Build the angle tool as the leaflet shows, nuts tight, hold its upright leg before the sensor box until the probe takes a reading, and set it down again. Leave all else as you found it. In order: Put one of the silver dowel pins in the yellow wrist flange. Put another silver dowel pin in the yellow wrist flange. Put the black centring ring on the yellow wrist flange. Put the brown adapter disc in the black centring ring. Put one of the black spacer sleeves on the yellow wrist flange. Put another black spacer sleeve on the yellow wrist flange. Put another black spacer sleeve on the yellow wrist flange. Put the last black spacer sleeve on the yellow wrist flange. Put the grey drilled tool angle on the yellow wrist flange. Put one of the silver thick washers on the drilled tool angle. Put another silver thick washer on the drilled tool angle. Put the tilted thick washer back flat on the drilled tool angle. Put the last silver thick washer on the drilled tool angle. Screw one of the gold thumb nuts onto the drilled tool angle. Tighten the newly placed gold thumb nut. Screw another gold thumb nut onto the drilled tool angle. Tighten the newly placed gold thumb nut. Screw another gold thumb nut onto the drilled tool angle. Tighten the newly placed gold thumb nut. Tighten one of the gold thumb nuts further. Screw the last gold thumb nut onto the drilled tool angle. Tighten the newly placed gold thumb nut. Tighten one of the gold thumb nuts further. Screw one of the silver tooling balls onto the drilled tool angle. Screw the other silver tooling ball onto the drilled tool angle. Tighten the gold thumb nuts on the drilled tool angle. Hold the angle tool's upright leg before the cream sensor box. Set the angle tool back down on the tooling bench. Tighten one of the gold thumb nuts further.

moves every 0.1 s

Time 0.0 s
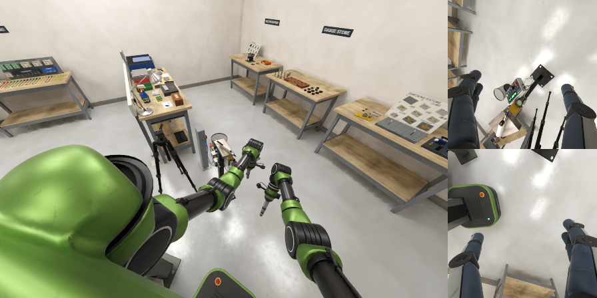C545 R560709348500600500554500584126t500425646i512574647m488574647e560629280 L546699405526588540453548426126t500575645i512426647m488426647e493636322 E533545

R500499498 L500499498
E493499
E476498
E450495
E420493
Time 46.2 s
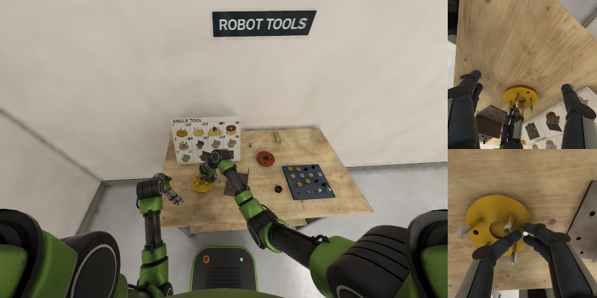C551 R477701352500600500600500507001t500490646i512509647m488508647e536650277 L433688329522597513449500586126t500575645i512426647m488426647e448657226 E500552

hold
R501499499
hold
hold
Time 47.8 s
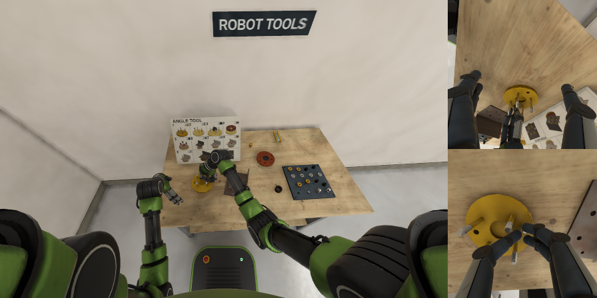C551 R477701351500600500600500507001t500490646i512508646m488508646e536650277 L433688329522597513449500586126t500575645i512426647m488426647e448657226 E500552

R506496499
R508497499
R509498500
R509499500
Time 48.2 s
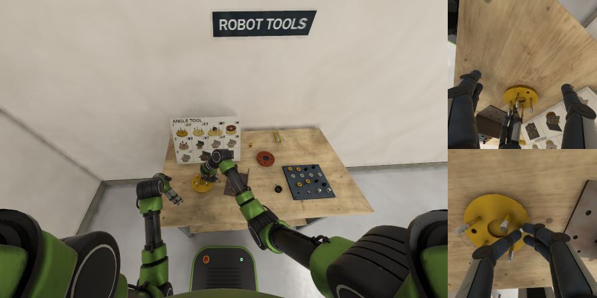C551 R479700351500600500600500508001t500490646i512508646m488508646e537651277 L433688329522597514449500586126t500575645i512426647m488426647e448657226 E500552

R507501500
R505502500
R503503499
R501503498
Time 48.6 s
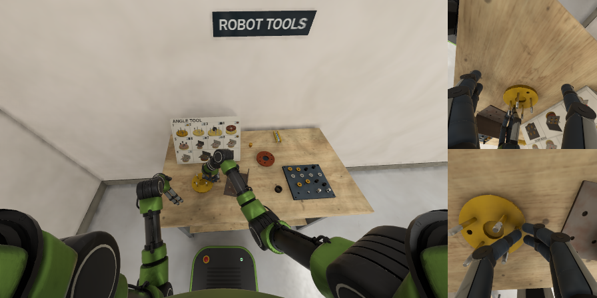C551 R480701352500600500600500507001t500490646i512508646m488508646e537651276 L433688329522597513449500586126t500575645i512426647m488426647e448657226 E500552

R500504498
R500504498t500501500
R500504499
hold
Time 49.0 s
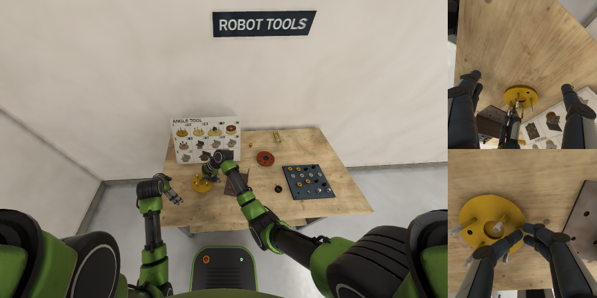C551 R480702352500600500600500507000t500492645i512508646m488508646e537651276 L433688330522597514449500586126t500575645i512426647m488426647e448657226 E500552

hold
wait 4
R502497498
R502489498
R501476498
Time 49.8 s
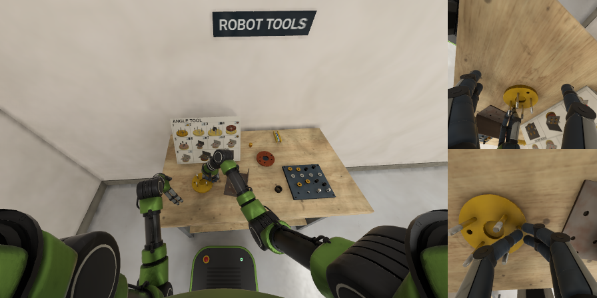C551 R480701351500600500600500507000t500492645i512508646m488508646e537651276 L433688330522597513449500586126t500575645i512426647m488426647e448657226 E500552

R501464499
R503459500502499500500
R508461503504497499500
R516471510509494498500
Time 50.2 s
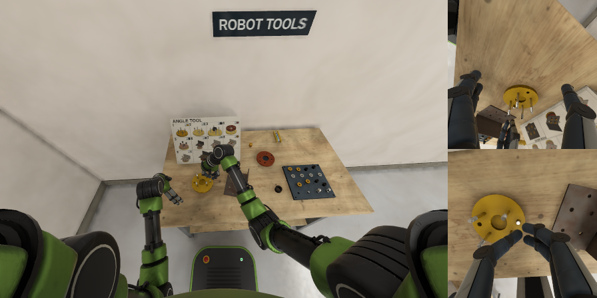C551 R481690352500600502600500508000t500492645i512508646m488508646e537651277 L433688329522597514449500586126t500575645i512426647m488426647e448657226 E500552

R525483517514491496500
R532494521518488495500
R537499523520487494500
R539499522521486493500
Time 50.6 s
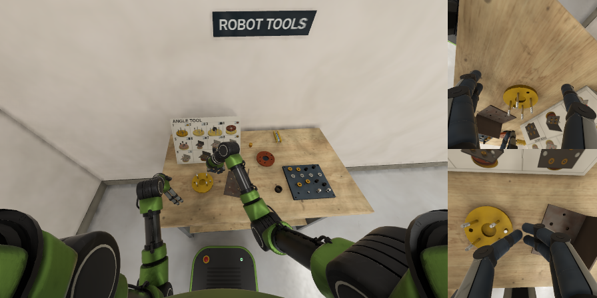C551 R489686358503598519598493519000t500492645i512508646m488508646e540652275 L433688329522597513449500586126t500575645i512426647m488426647e448657226 E500552

R541499520521486493500
R540497519520485492500
R539496517520485491500
R537493516519484490500
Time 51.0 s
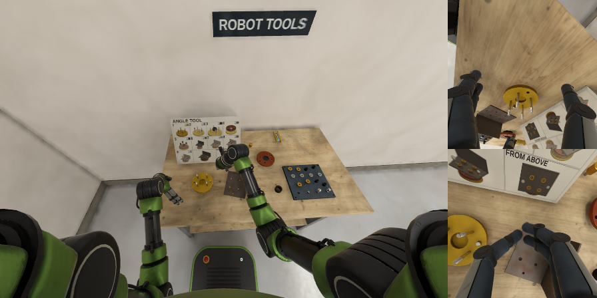C551 R502685366506591541593480531000t500492645i512508646m488508646e544654270 L433688329522597514449500586126t500575645i512426647m488426647e448657226 E500552

R536492513519484489500
R535489510519484489500
R534489507518484488500
R533488505517484488500
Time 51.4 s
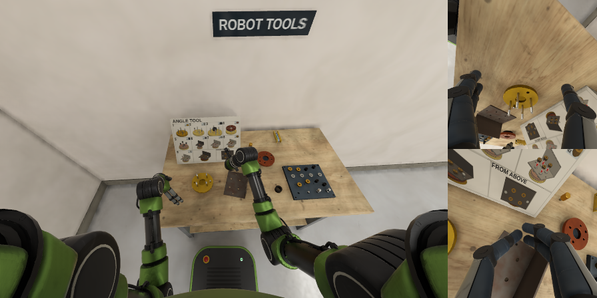C551 R513682370507580560583462541000t500492645i512508646m488508646e548656265 L433688329522597513449500586126t500575645i512426647m488426647e448657226 E500552

R532488504516484487500
R530487503516484486500
R530486502515484486500
R529486499515484485500
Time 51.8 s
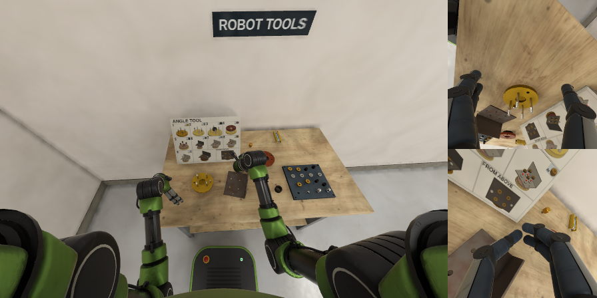C551 R523678372505567574568444546000t500492645i512508646m488508646e550657259 L433688330522597513449500586126t500575645i512426647m488426647e448657226 E500552

R528486497514483485500
R526486495513483484500
R526486496512483484500
R525488499511483483500
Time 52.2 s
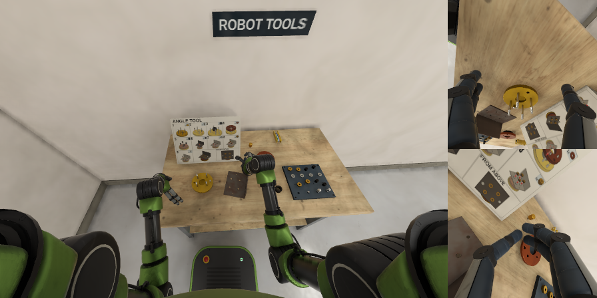C551 R531673371501555583549427548000t500492645i512508646m488508646e553658253 L433688330522597514449500586126t500575645i512426647m488426647e447657226 E500552

R525491504511483483500
R524493507510483482500
R523493508509483482500
R523494506508483482500
